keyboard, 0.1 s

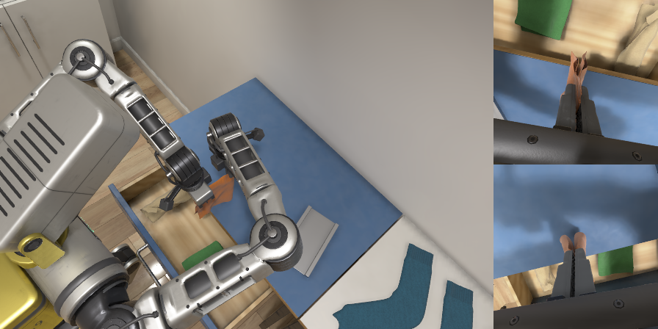R 46 818 473, 13 99 4, 63 -5 -78, 2. L -33 853 407, 17 98 8, -63 4 78, 3. Base. Camera 1789, 9 85 52, 99 -11 0

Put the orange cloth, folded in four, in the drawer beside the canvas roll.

R> a5 s7 k1 l1 x2 L> a5 r1 s7 k1 l1 x3
